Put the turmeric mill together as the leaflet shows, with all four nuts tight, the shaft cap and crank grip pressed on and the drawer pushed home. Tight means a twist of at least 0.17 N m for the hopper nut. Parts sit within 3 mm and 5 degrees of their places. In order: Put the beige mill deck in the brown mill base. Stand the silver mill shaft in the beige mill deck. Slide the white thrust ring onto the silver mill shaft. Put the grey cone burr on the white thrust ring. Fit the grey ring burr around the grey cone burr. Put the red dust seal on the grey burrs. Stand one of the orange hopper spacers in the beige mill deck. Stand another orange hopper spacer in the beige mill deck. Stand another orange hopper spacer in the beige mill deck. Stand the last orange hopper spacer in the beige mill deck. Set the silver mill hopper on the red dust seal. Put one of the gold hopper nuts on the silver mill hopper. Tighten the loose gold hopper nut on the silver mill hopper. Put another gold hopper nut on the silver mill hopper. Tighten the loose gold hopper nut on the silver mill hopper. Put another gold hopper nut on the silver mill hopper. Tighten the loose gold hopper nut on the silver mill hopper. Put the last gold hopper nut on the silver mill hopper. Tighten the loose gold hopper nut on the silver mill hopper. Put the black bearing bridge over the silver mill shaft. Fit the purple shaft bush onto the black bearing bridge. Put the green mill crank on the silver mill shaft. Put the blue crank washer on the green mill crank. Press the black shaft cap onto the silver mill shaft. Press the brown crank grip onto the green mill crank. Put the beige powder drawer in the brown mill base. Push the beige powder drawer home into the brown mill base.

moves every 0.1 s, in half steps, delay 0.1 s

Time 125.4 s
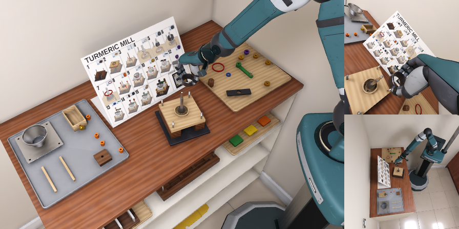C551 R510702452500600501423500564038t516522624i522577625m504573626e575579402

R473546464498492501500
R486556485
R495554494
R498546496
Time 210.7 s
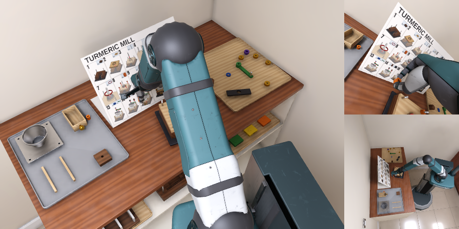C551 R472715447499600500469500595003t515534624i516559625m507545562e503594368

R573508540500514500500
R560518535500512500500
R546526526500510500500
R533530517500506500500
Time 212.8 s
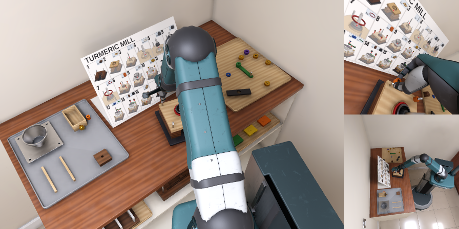C551 R487726455501600502478499597003t515534624i516559625m507545562e508603376

R500504500
R500504500
R500506500
R500508500
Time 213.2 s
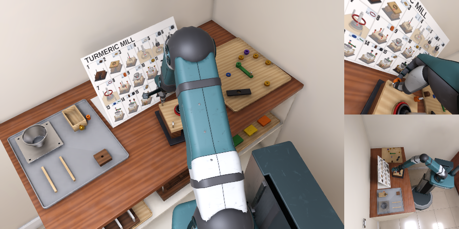C551 R487727455500600501478499597003t515534624i516559625m507545562e508604377

R500510500
R500512500
R500512500
R500512500
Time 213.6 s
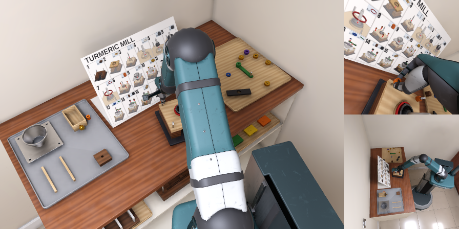C551 R487730455501600501478499597003t515534624i516559625m507545562e508606378

R500510500
R500510500
R500512500
R500512500
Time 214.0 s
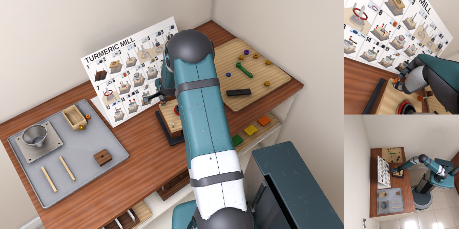C551 R487732455500600501478499597003t515534624i516559625m507545562e508607379

R500512500
R500510500
R500506500
R500504500
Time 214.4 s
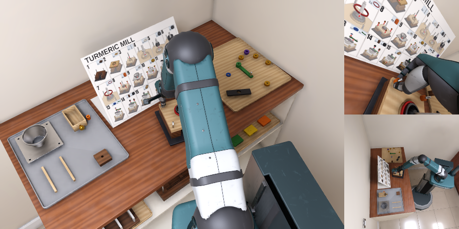C551 R487734455500600501478499597003t515534624i516559625m507545562e508609380

R500504500
R500506500
R500506500
R500506500
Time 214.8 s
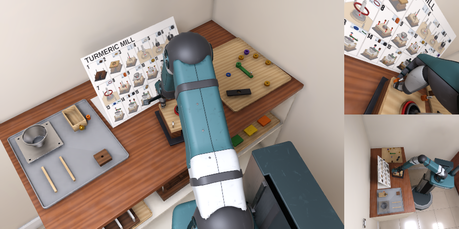C551 R487735455500600502478499597003t515534624i516559625m507545562e507609380

R500500500
hold
hold
hold
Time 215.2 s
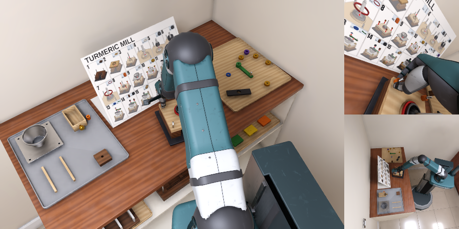C551 R487735455500600502478499597004t515533625i516560625m507545562e508609380

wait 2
Rt500505499i500496499
Rt500501500i500499500
Rt500498500i500502500
Rt500496500i500504500
Rt500494500i500506500m500500502
Rm500499505
Rt500497500i499503500m500497506
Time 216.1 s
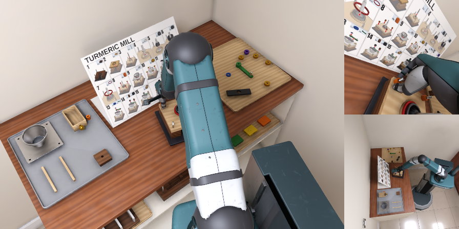C551 R487735455500600501478499597012t515528625i516565625m507545564e507609380

Rm500498508
Rm500499504
R500498500
Rm500500502
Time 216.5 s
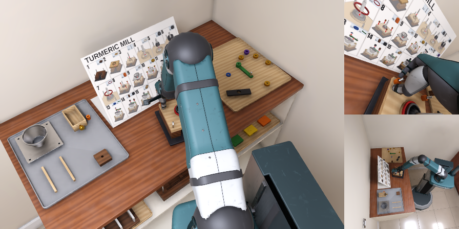C551 R487735455500600502478499597012t515527625i515566625m507542571e508609380

Rm500501503
Rm500500502
Rm500501502
hold
R500496500
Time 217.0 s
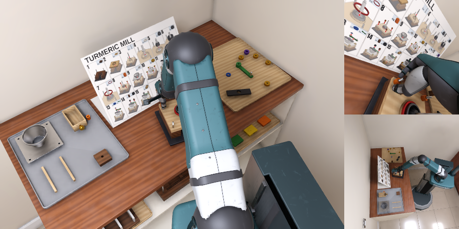C551 R487735455500600502478499597013t515527625i515566625m507543574e508609380

R500488500
R500474500
R500460500498500501500
R497446499
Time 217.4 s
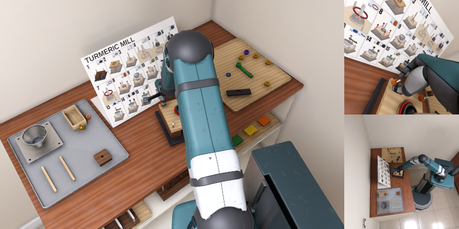C551 R487730455500600501478499597013t515527625i515566625m507543574e508606378

R488432495
R470434484498496501500
R440452469498488501500
R416476457499482498500
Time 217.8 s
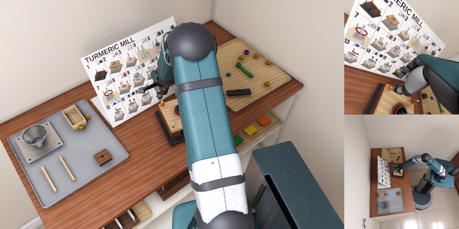C551 R481717452500600500474499597013t515527625i515566625m507543574e506597371

R406496450500480500500
R403508448500480500500
R403510448500480500500
R403510448498480501500
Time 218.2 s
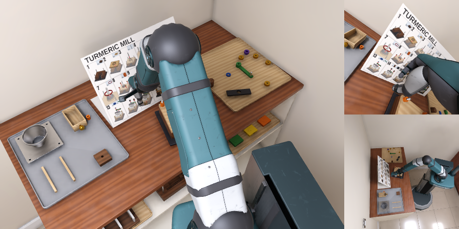C551 R461718442500600501460499592013t515527625i515566625m507543574e498595367

R403508448498480501500
R403508448500480500500
R403510448500478500500
R403516461500482500500
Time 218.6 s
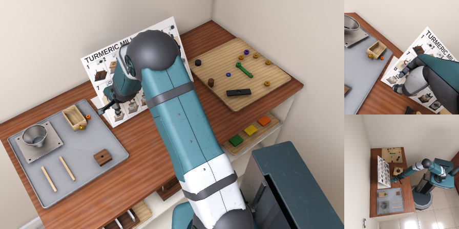C551 R441720431500600500446500584013t515527625i515566625m507543574e488597363

R404522492500486500500
R410530525500490500500
R421534552
R434534564
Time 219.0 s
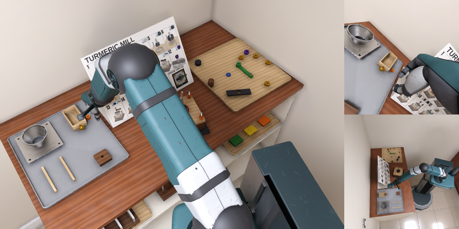C551 R423726435501600500440501580013t515527625i515566625m507543574e479608366

R447532564501500502500
R457534557
R469538546
R479540535
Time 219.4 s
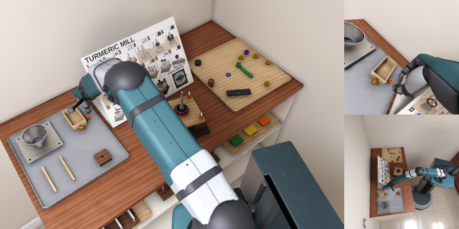C551 R413733446501600499439501580013t515527625i515566625m507543574e474624372

R489538523
R497532513
R499522507
R500512504
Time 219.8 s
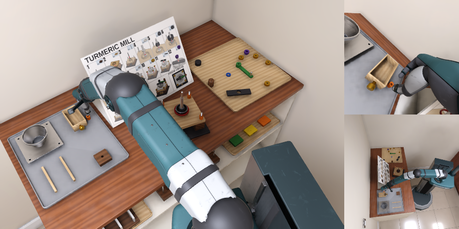C551 R411740450500600500440500580013t515527625i515566625m507543574e473633374

hold
hold
hold
R500506500
R500514500
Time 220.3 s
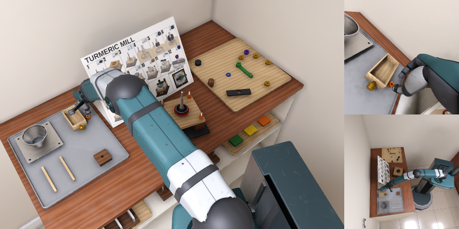C551 R411741450500600500440500580013t515527625i515566625m507543574e473634374

R500522500500502500500
R501524502
R501524502
R500526500
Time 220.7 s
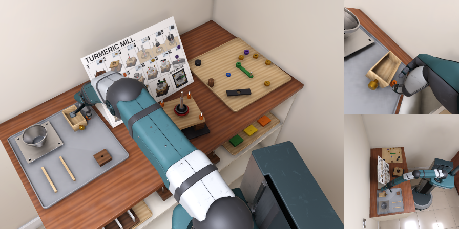C551 R411746450500600500440500580013t515527625i515566625m507543574e473638375

R499522498
R500516500
R500512500
R500508500
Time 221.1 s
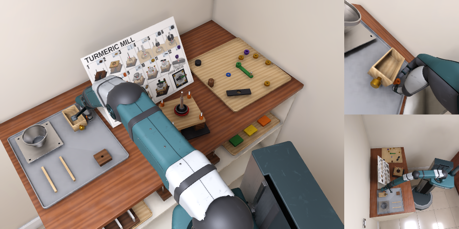C551 R411750450500600500440500580013t515527625i515566625m507543574e473641375

hold
R500502500500500500500
hold
hold
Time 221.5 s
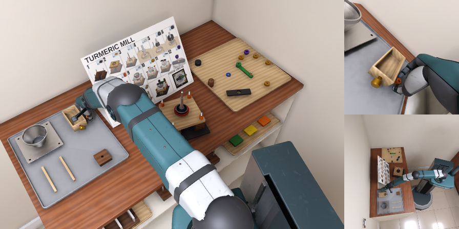C551 R411750450500600500440500580013t515527625i515566625m507543574e473642375

Rt500506500i500495500
hold
Ri500495500
Rt500505500i501495500
Rt500505500i501495500
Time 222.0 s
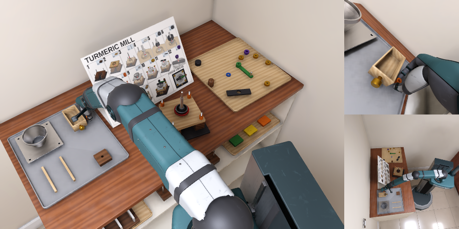C551 R411750450500600500440500580005t515532625i515561626m507543574e473642375

Rt500501500i500498500
Rt500504498i500496498
Rt501508497i501492497m500500497
Rt501510497i501491497
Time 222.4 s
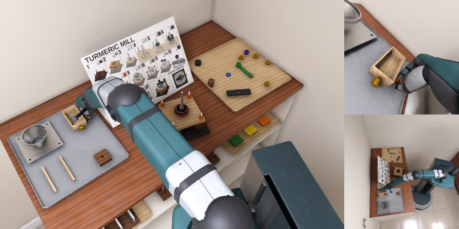C551 R411750450500600500440500580003t515533625i516560625m507543574e473642375

Rm500500497
Rm500500497
Rm500500497
Rm500500497
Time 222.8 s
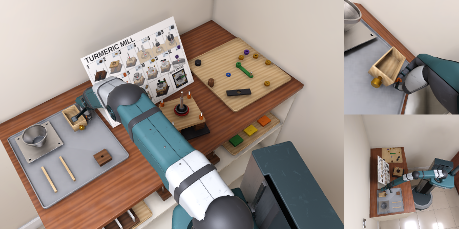C551 R411750450500600500440500580002t515534624i516560625m507544570e473642375

hold
Rm500500497
hold
R500492500
R500484500m500500497
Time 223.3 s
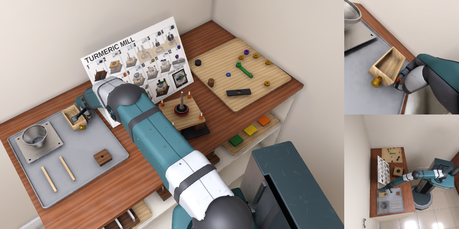C551 R411750450500600500440500580002t515534624i516560625m507544566e473642375

R500470500
R501458497
R503444496m500501498
R505436493
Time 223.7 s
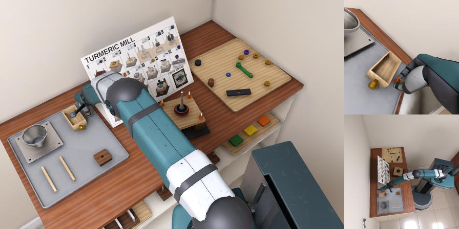C551 R412742450500600500440500580002t515534624i516560625m507544563e473634374

R521436474
R536444451
R549456436
R553468427
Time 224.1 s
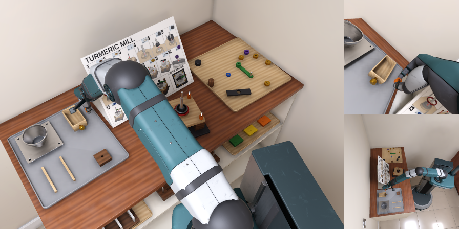C551 R418730441499600501440499580003t515534624i516560625m507545562e477616369

R554472424
R555472426
R565476437499502498500
R575478449499506498500
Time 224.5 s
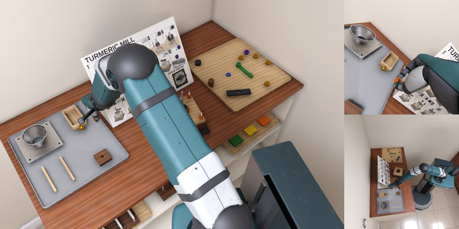C551 R431724426499600501441499580003t515534624i516560625m507545562e482601363

R585482469497510499500
R592486488497514499500
R595488498499516498500
R596488500499516498500
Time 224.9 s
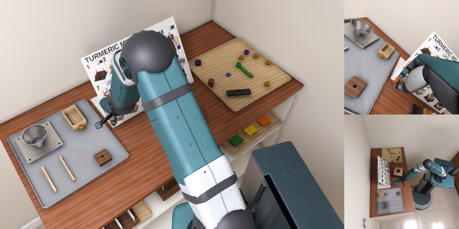C551 R449720422499600500448499586003t515534624i516560625m507545562e491592360

R598488500499518498500
R601488501500520500500
R599488502500520500500
R598490500499520498500
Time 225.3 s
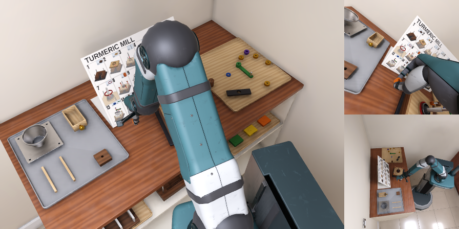C551 R470718422499600501461499592003t515534624i516560625m507545562e501587359

R597492506499520498500
R595498511499520498500
R584504521499518498500
R572510524499516498500
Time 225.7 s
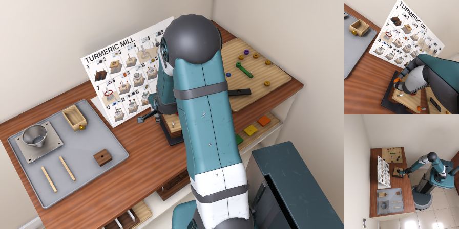C551 R488717424500600500474500597003t515535624i516560625m507545562e509585360

R559516524500514500500
R546522522500512500500
R529526514
R514528506
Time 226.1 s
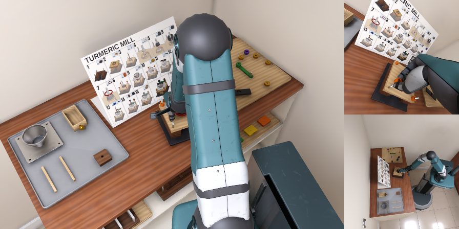C551 R497721428500600500482500598003t515535624i516560625m507545562e513588365

R507524501
R503514501502500499500
hold
hold
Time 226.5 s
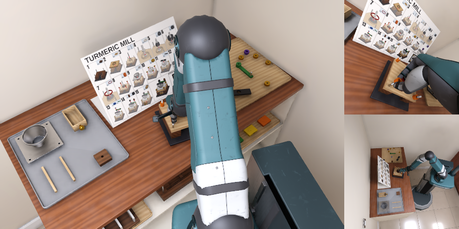C551 R498725428500600500482500598003t515535624i516560625m507545562e513591367

R500500500
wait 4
R499502498501502502500
R501504497
R502506499501502502500
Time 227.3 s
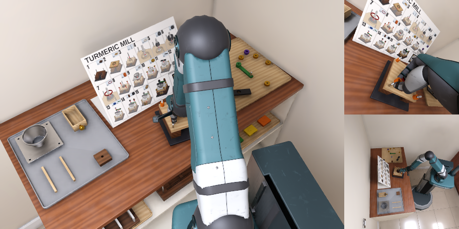C551 R498725428499600500483499599003t515535624i516560625m507545562e513591368

hold
R500504500
R500504500
R500504500
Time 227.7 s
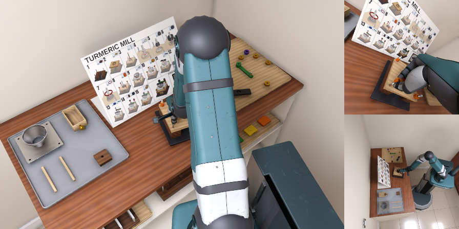C551 R498726428499600501484499599003t515535624i516560625m507545562e513592368

hold
R500504500
R500504500
R500506500
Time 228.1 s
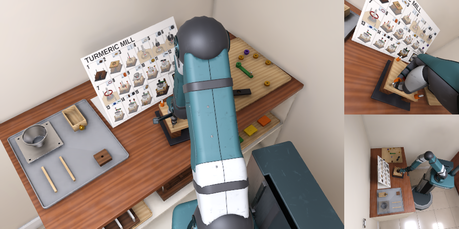C551 R498727428499600501484499599003t515535624i516560625m507545562e513593369

R500506500
R500510500
R500510500
R500512500
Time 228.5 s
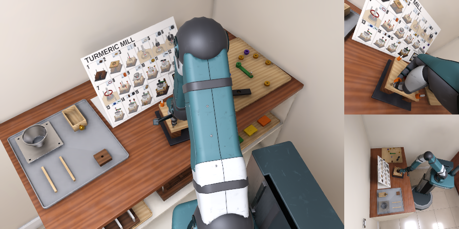C551 R498729428499600501484499599003t515535624i516560625m507545562e512594370

R500512500
R500512500
R500512500
R499512498
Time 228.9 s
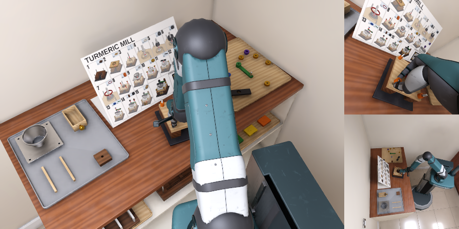C551 R498731428499600501484499599003t515535624i516560625m507545562e512596372

R499512498
R500510500
R500508500
R500508500
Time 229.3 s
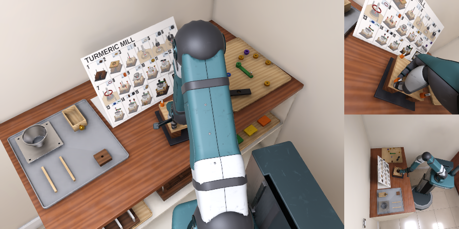C551 R498734428499600501484499599003t515535624i516560625m507545562e512598373

R500506500
R500504500
R500504500
R500504500
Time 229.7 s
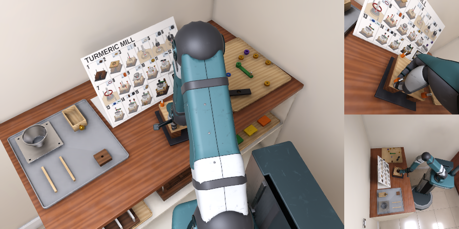C551 R498735428499600501484499599003t515535624i516560625m507545562e512599374

R500504500
R500504500
R500504500
R500500500
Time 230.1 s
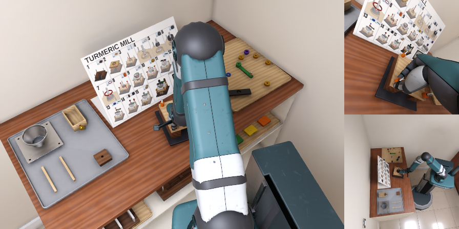C551 R498735428499600501484499599003t515535624i516559625m507545562e512599374

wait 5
Rt501505499i501495499
Rt500501500i500499500
Rt500498500i500502500
Rt500496500i500504500
Rt500494500i500506500m500500502
Rt500494500i499506500
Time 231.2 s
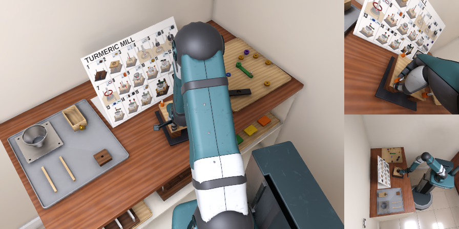C551 R498736428499600501484499599008t515531624i516563626m507545563e512599374

Rt500496500i499503500m499500505
Rt500499500m499499508
hold
Rm500501504
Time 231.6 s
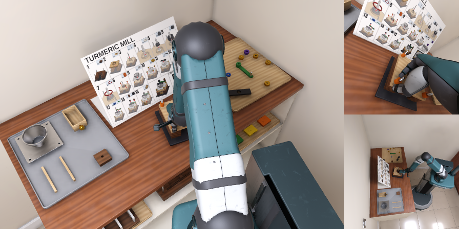C551 R498736428499600501484499599013t515527625i515567626m506544570e512599374

R500498500m500500502
Rm500500502
Rm500500502
Rm500500502
Rm500500502
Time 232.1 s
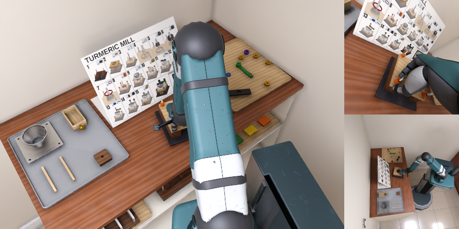C551 R498735428499600501484499599013t515528625i515567626m506544573e512599374

R500498500
R500490500
R500478500
R500462500
R496450496499498498500
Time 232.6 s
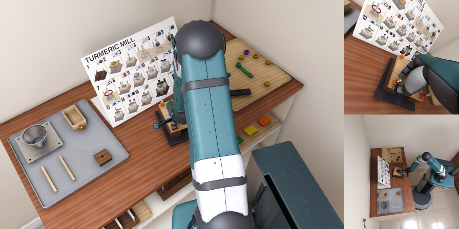C551 R498731428499600501484499599013t515528625i515567626m506544574e512595371

R486440489499494498500
R465436484499490498500t500497500i500502500
R436446478497484499500
R413464478499480498500t500493500i500506500
